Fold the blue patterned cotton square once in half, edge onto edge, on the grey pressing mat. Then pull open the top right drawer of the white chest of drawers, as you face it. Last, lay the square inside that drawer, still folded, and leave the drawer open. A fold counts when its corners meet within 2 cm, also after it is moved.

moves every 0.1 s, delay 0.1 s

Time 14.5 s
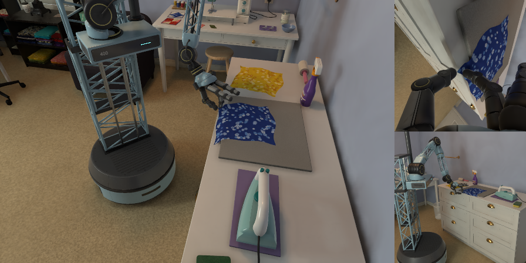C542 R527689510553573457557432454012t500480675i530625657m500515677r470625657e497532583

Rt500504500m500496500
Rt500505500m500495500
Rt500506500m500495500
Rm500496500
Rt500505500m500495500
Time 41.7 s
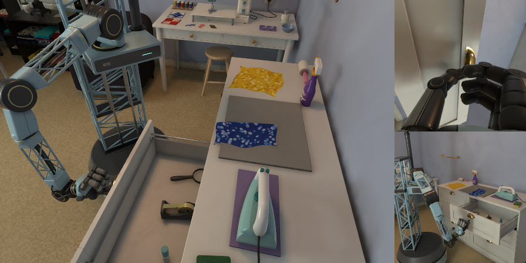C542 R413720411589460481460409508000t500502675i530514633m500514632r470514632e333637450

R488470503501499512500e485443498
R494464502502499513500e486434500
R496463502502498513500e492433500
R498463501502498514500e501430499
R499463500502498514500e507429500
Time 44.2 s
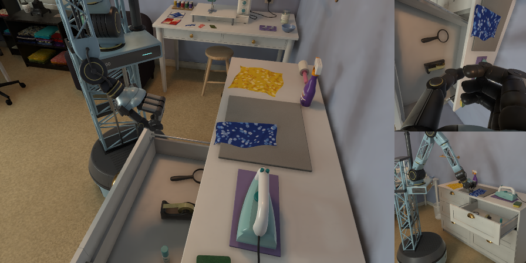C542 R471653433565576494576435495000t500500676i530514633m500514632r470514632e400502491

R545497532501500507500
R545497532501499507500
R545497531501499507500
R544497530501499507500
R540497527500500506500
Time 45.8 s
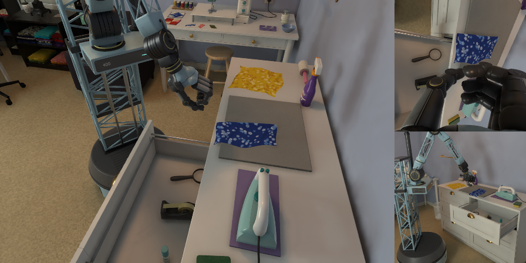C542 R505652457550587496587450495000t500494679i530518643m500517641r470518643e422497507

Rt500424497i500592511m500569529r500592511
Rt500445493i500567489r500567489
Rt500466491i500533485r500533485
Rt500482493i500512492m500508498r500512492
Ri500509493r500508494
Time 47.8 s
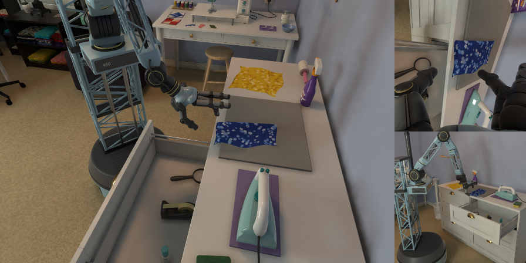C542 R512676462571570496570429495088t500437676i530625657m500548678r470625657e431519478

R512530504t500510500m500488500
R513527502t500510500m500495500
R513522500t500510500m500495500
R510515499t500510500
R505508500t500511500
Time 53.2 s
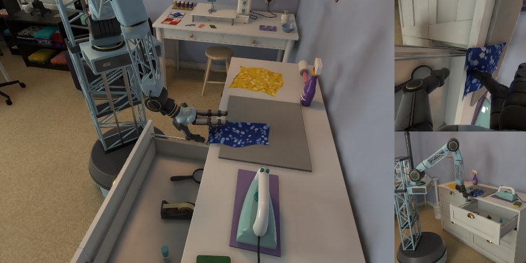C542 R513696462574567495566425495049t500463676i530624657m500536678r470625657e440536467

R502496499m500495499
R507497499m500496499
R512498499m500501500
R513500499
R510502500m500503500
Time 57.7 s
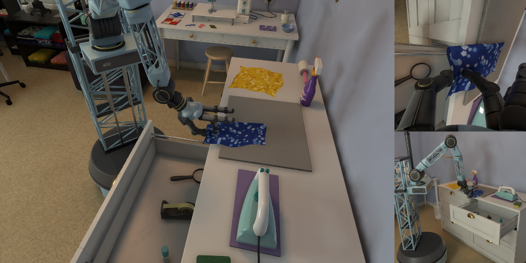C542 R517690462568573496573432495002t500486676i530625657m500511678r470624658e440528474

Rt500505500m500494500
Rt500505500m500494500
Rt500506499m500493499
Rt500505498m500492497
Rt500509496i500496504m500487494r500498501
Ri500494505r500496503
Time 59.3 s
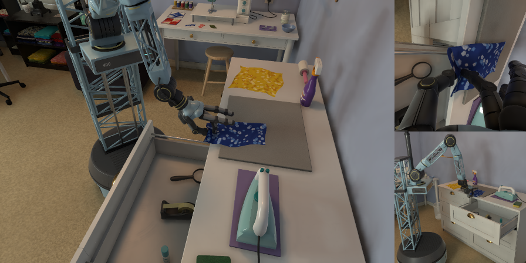C542 R517688462564577496577436495000t500487677i530611668m500509680r470614666e439524477

R505481500501500513500t500510496i500497502m500485494r500501499
R504480499501500514500t500511496i500495503m500484493r500499501
R505482498501500512500t500512495i500494503m500483492r500498502
R504486497500500509500i500493504m500481492r500498501
R503489498500500506500t500513494i500493504m500480491r500497502
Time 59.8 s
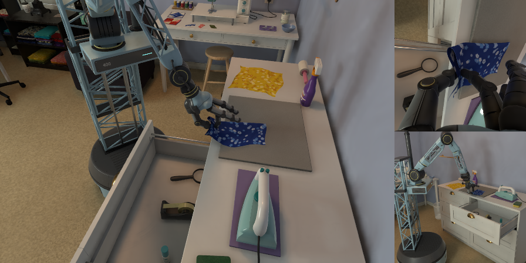C542 R519680462548588497588452494000t500487677i530605671m500509680r470613667e430519478

R503491500500500505500i500493504r500498502e474510480
R501495500501500503500i500494503e480510483
Ri500495502r500500499
R500500501r500498501
Ri500498501r500495503
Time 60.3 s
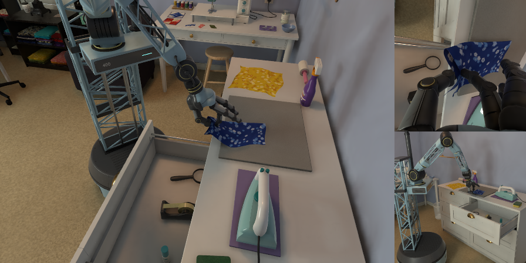C542 R519677461542591497590458494000t500487677i530596676m500509680r470608670e419523470

Rr500493504
Rr500494503
hold
Ri500499500r500496502
Rr500496502
Rr500496502
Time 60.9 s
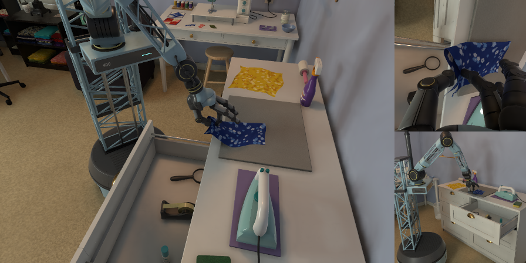C542 R519677461542591497590458494000t500487677i530595676m500509680r470600674e419523470

hold
R500498500500501501500r500498501
R501497500500502501500
R502494499501504502500r500498500
R502492499502507503500
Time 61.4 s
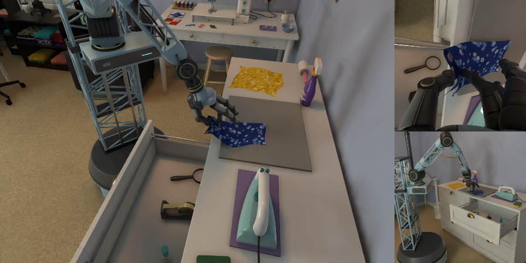C542 R520676461541591496591459491000t500487677i530594676m500509680r470596676e419522471

R501488498503510505500r500499500
R502484499503513506500
R504481499504516507500
R504479498504517507500
R504479498504517508500
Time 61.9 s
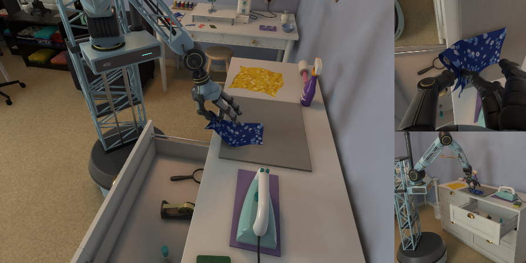C542 R521668461530595494589470467000t500487677i530594676m500509680r470595676e420518475

R504479497504517508500
R504479498504518508500e506496507
R504480497504518507500e506497506
R503480496504517507500e508497507
R503479497505517508500
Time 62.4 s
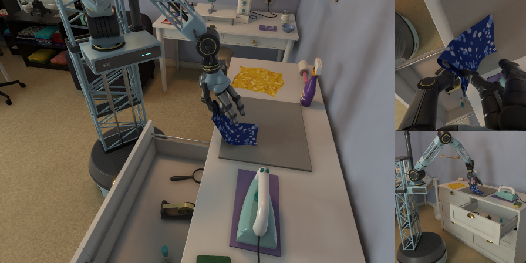C542 R522658459516598494579483441000t500487677i530594676m500509680r470595676e423516479

R503479498505517508500
R501479497504518508500
R500476497504517507500
R500471496503515505500
R498463495502514503500
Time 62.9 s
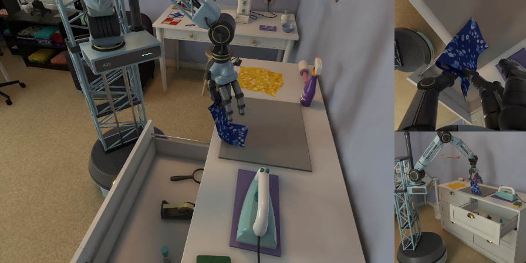C542 R523645458501600499556499417000t500487677i530594676m500509680r470595676e427513484

R495455494501512502500e489485515
R490451491500511501500e483483516
R484453485500511500500
R478462475500510500500
R473472467500509500500
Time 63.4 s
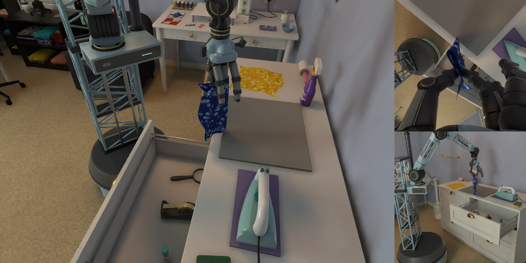C542 R518624453500600499539499408000t500487677i530594676m500509680r470595676e421506491

R470485460500508500500
R468493457500508500500e484502492
R468498456500507500500e484505488
R467501455500506500500e486506486
R467502455500505500500e487506486
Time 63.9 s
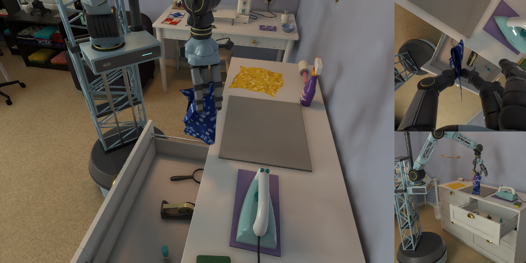C542 R503617431501600500526499403000t500487677i530594676m500510680r470595676e412505490

R467503456500505500500e488507486
R468502456499505500500e488509486
R468502456499505500500e489510485
R468502455499505500500e489510484
R467502455499506500500e490511483
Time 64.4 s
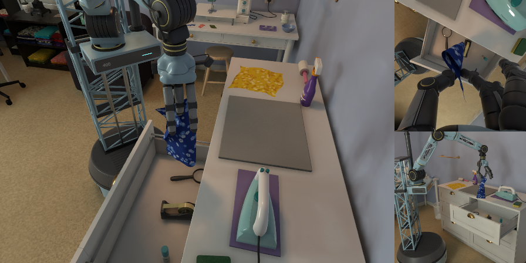C542 R486619408501600499517499401000t500487677i530594676m500510680r470595676e405509483

R468502456499506500500e490513483
R468502456499505500500
R468502456499505500500
R467503456500506500500
R467505456500506500500
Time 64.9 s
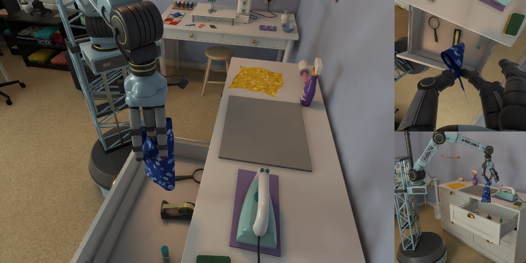C542 R468620382501600499506499400000t500487677i530594676m500510680r470595676e399518471

R469508456499506500500e491521478
R471512458499507500500
R472515460499507500500
R475520464499505500500
R478523468499503500500
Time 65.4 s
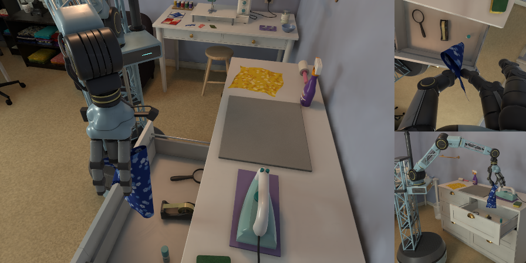C542 R454627361501600499495499400000t500487677i530594676m500510680r470595676e396530460

R482527473500502500500
R485531476500502501500
R488535480500502501500
R490538483499502501500e498525484
R492539487499502500500
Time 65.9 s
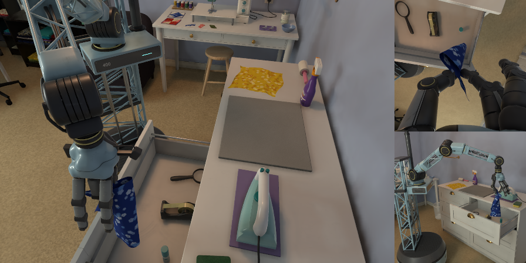C542 R447641350501600500492500400000t500487677i530594676m500510680r470595676e397541452

R493541489500502500500
R496541490500502500500
R496541490500502501500
R495536490
R496530492499502500500
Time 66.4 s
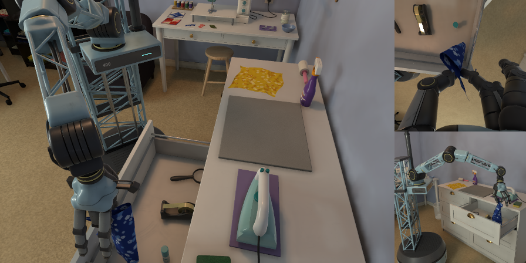C542 R443664343500600500488500401000t500487677i530594676m500510680r470595676e398557443

R497522494
R498514497
R499507498500500500500
hold
hold
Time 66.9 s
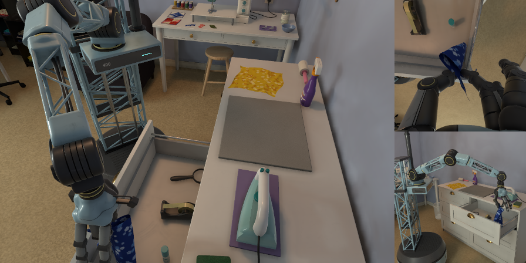C542 R442671341500600500487500401000t500487677i530594676m500510680r470595676e398562441

hold
hold
hold
hold
hold
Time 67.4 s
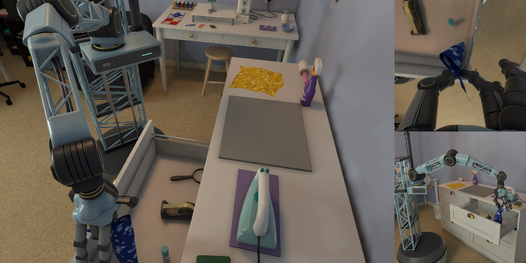C542 R442671341500600500487500401000t500487677i530594676m500510680r470595676e398561441

hold
hold
hold
hold
R501503502
R502507504
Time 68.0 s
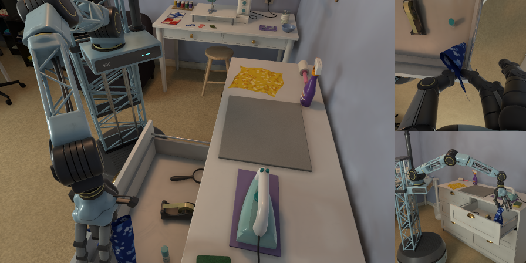C542 R442671341500600500487500401000t500487677i530594676m500510680r470595676e398561441

R505514508499500500500e498499500
R507520512498500500500e498497501
R508525515497500500500e500495501
R508528516e502497501
R508528518498500501500e503497501
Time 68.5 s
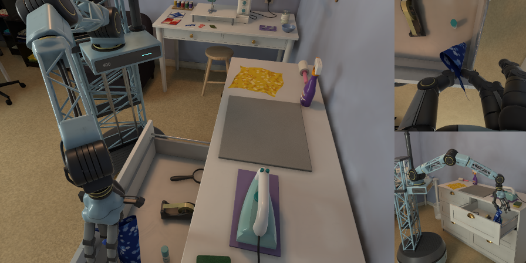C542 R445681347500600497487497401000t500487677i530594676m500510680r470595676e398560442

R507529519498500501500
R507527522497500500500
R505527524496500500500
R504527526495500500500
R503527527495500501500
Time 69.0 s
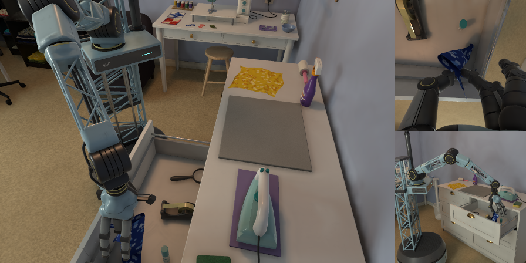C542 R448695358499600492487492401000t500487677i530594676m500510680r470595676e401557443

R503525527495500501500
R503525528495499501500
R502526528495499500500
R503526528495500500500
R503526528495500501500
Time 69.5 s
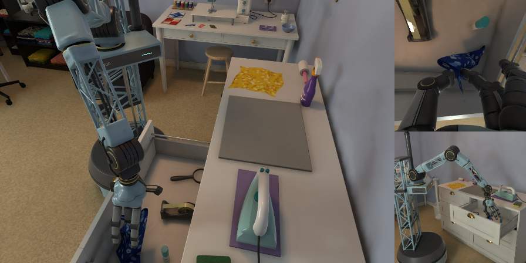C542 R449709371498598483488482402000t500487677i530594676m500510680r470595676e411552447

R503526528495500501500
R503526528496500501500
R502526528496500501500
R502524526495500501500e552506515
R502522524495500501500e554509517
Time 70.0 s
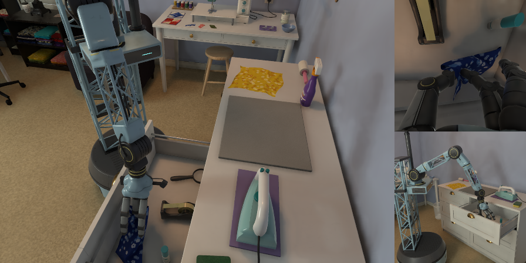C542 R450722385497597474488474404000t500488677i530594676m500510680r470595676e433553452

R502519521497500501500e552511518
R502517519498500501500e547512518
R502515518498500501500e543513518
R501515519498500501500
R501515519498500501500
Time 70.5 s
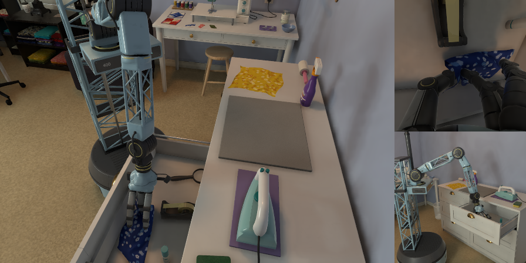C542 R451731395496595469488469406000t500488677i530594676m500510680r470595676e456559461

R501515518497500501500
R501512514
R501507510
R500503504
hold
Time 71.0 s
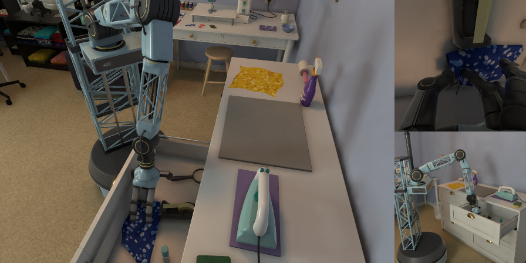C542 R451737402496594466489466407000t500488677i530594676m500510680r470595676e470566468

hold
hold
hold
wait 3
R500502501
R499504501
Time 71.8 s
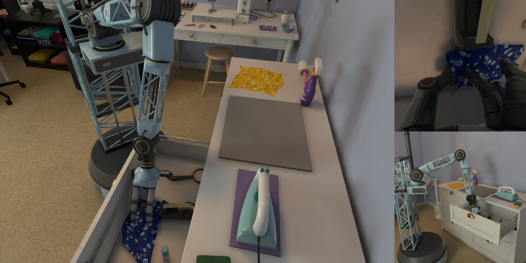C542 R451737403495594466489466407000t500488677i530594676m500510680r470595676e470566468

R499506500
R500506500
R500505500
R500500500t500513495
hold
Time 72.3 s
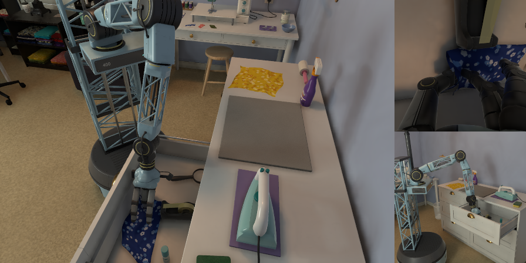C542 R451739403495594466489466407000t500488677i530594676m500510680r470595676e470568468

hold
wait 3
R500497500
R500494500t500509496i500506498m500485493r500506497
R500494501t500499498i500515492m500498496r500518490
R500498503t500490499i500522487m500510498r500522487
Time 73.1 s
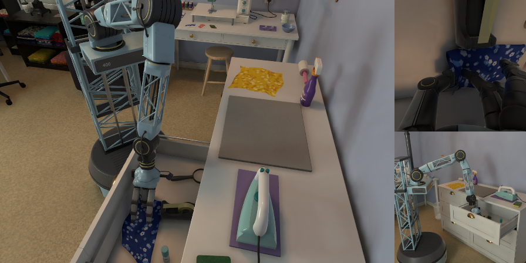C542 R451738403495594466489466407000t500488677i530595676m500510680r470595676e470567468

R501500505t500488499i500521486m500512498r500521486
R501500507t500488500i500515490m500513500r500516488
R501499508t500494500i500510492m500507500
R501499508i500506495m500502500
R501498507
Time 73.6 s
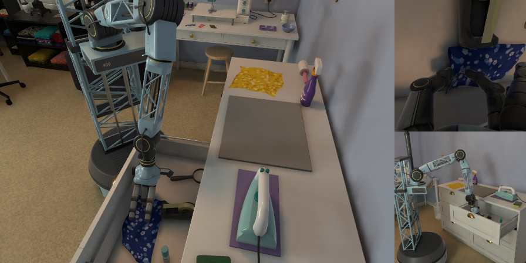C542 R452737406495594466489466407023t500476676i530623659m500522678r470624658e473566471

R501496507i500504496
R501493505
R501488503
R500483502i500504496
R500478502
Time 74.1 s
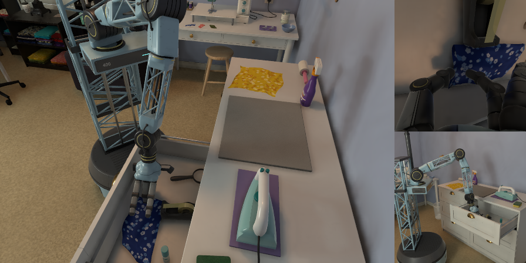C542 R452733408495594466489466407023t500476676i530622660m500522678r470624657e473561474

R500473500
R500467497502500500500
R499460495503500499500
R498454493504500499500
R499449492504500499500
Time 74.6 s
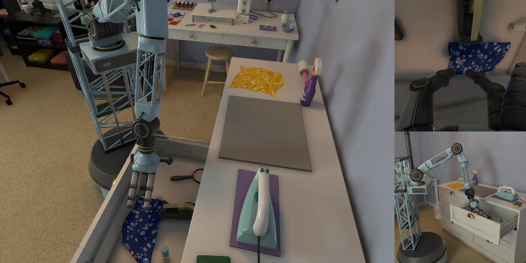C542 R452717408496595468488468406023t500476676i530622660m500522678r470625657e456542472

R499447491504500500500t500499500m500501500e433454497
R498445490504500500500t500495500m500505500e438459502
R499445489505500499500t500492500m500508500e441464504
R498445488505500499500t500489500m500511500
R497446487506500499500t500488500m500511500
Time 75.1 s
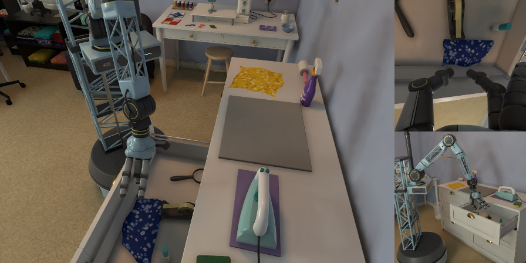C542 R451690403497597475488474404033t500471676i530622660m500527678r470625657e426521474

R498445487506500499500t500488500m500512500
R498445486505500499500t500487500m500512500
R498450487504500499500t500489500m500510500
R499456489504500499500
R499468492504500499500t500496500
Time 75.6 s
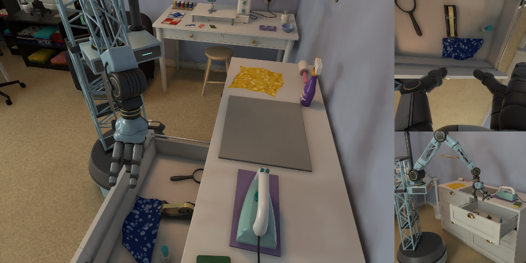C542 R451665398498598482488482402063t500456676i530622660m500542678r470625657e411513479

R499479494
R500490497
R500496499
hold
hold
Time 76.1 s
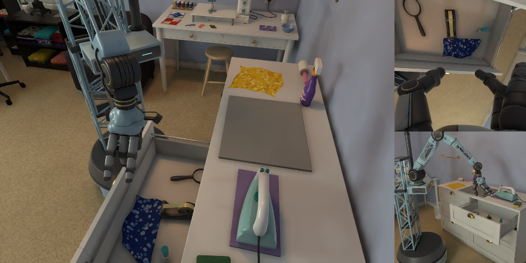C542 R450655395499599485488485402069t500453676i530622660m500545678r470625657e407510481

R500505500t500503500i500503497m500498500e498503496
R500510500t500506500m500494500
R500519501499500501500t500509500m500491500
R500526502498500501500t500511500m500489500
R501536502497500500500t500512500m500488500
R500545501496500500500t500512500m500488500
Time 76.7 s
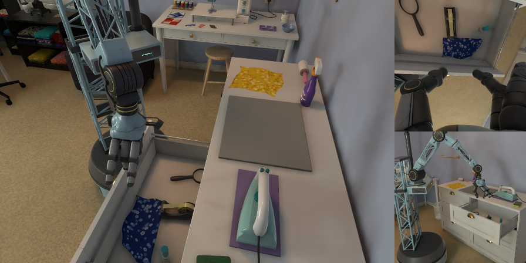C542 R450662396498599484488484402055t500460676i530621661m500538678r470625657e409513478

R500550502496500501500t500512500m500488500
R501552504496500501500t500504499m500496499r500499501
R501552503496500500500t500501500m500500501r500501500
R500553503496500500500t500502500m500499500
R500553503496500501500t500503500m500497500r500499500
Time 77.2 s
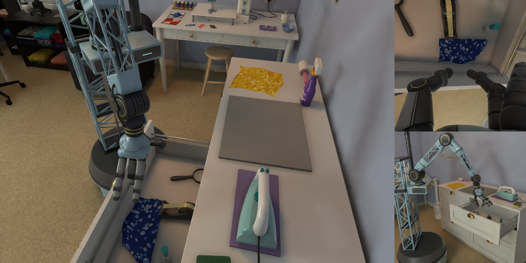C542 R450690397497597478488478403031t500471676i530621661m500526678r470625657e425527468

R501552503496500501500t500507498i500501499m500489497r500496503
R500550503495500501500t500502500i500504496m500498500r500500499
R500547502t500503499i500504497m500496499r500503497
R501540502496500500500t500506499i500501499m500493498r500502498
R500535501t500500501i500505496m500502501r500508493
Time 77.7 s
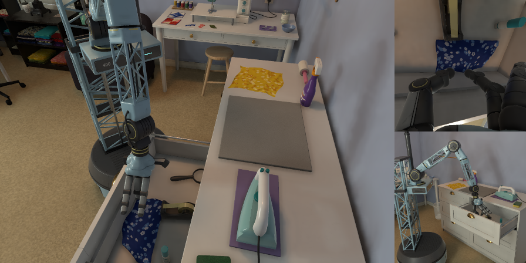C542 R450713398496596472488472405021t500476675i530620661m500520677r470618662e442542464

R500531502
R500530501t500497501r500508493
R499529500r500502498
R500527501
R500521501
